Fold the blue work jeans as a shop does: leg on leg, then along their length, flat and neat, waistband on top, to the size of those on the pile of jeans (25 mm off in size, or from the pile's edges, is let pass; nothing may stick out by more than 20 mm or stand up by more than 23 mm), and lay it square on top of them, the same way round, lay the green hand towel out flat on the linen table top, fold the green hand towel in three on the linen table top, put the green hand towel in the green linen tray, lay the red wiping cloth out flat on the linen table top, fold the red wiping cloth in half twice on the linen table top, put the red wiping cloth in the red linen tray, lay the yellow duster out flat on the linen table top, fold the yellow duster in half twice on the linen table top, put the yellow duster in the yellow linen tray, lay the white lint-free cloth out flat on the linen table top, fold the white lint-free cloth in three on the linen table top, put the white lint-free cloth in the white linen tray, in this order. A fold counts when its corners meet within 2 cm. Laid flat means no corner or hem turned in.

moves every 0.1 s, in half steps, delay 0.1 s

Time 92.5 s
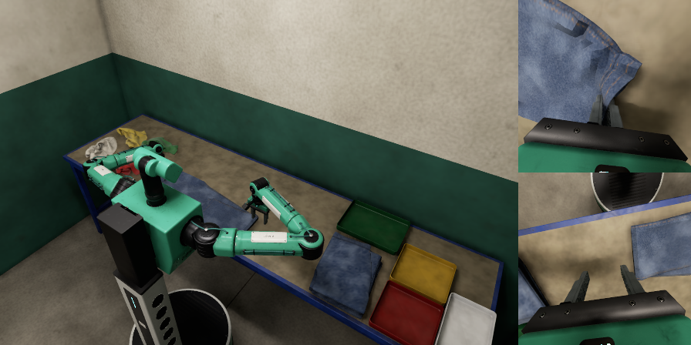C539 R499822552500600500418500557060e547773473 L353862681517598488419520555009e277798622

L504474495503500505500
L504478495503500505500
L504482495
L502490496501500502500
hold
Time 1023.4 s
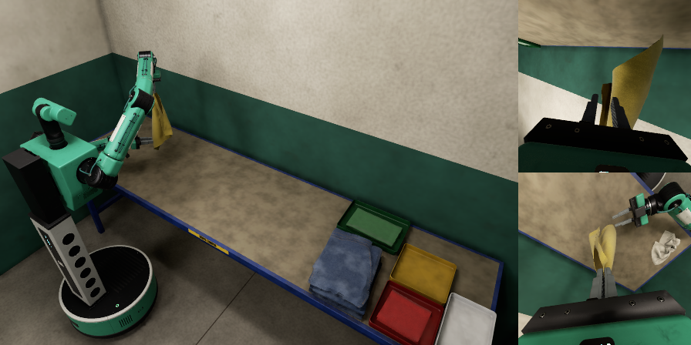C539 R346737725498599514402500482002e359700626 L335810710590518540459500591025e204835714

L529502505502492499500e537506495
L530502509
L528502510
L528502510
L528502513500500500503
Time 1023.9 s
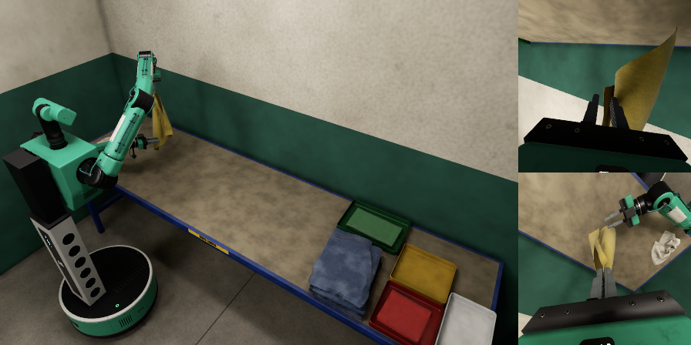C539 R346737725498599514402500482002e359700626 L343810712587517545454499589022e213836713

L528502513499500498503
L527504511500500500497
L522504507500500500500
L515502505
L507500503
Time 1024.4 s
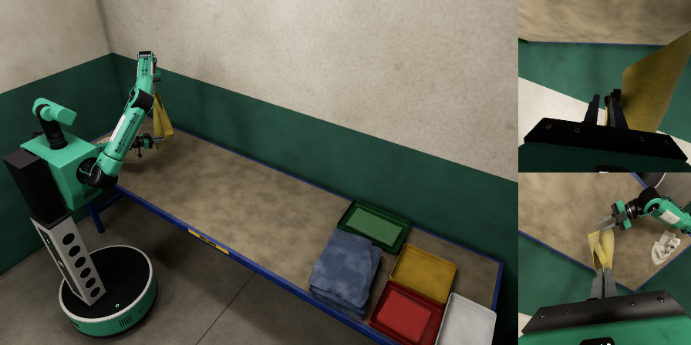C539 R346737725498599514402500482002e359700626 L350812716587517545454500589020e219836712

hold
hold
hold
hold
hold
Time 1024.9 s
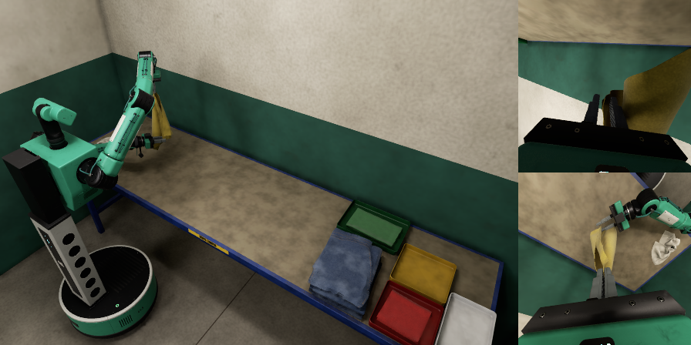C539 R346737725498599514402500482002e359700626 L351812716587517545454500589020e219836712

hold
hold
hold
L497498499
hold
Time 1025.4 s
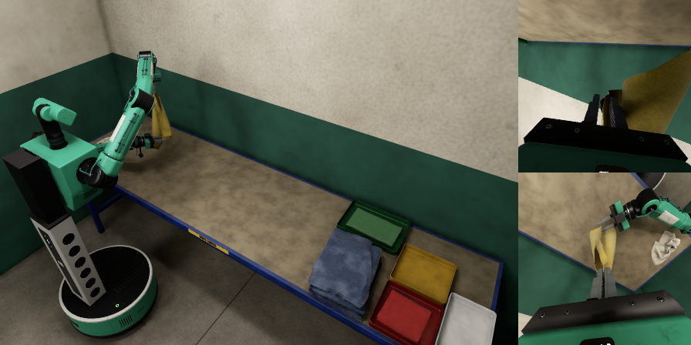C539 R346737725498599514402500482002e359700626 L351812716587517545454500589020e219836712

hold
hold
hold
hold
hold
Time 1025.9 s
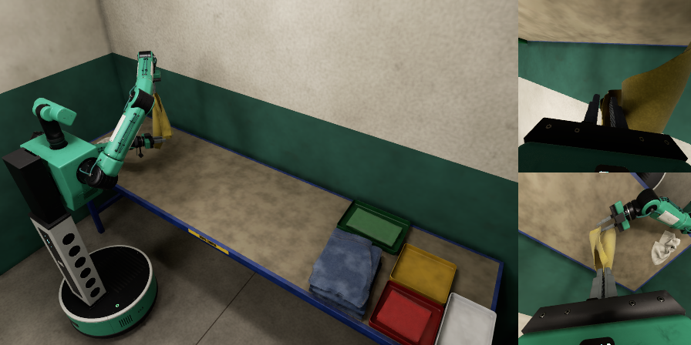C539 R346737725498599514402500482002e359700626 L351812717587517545454500589020e219836712

hold
hold
hold
hold
hold
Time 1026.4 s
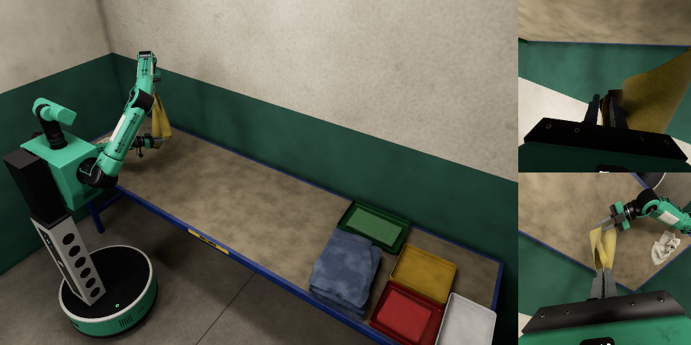C539 R346737725498599514402500482002e359700626 L351812717587517545454500589020e219836712

hold
hold
hold
hold
hold
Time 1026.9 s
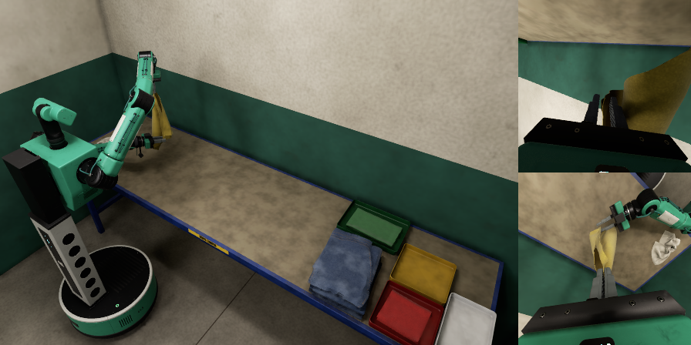C539 R346737725498599514402500482002e359700626 L351812717587517545454500589020e219836712

hold
hold
hold
L501498497500500500493
hold
hold
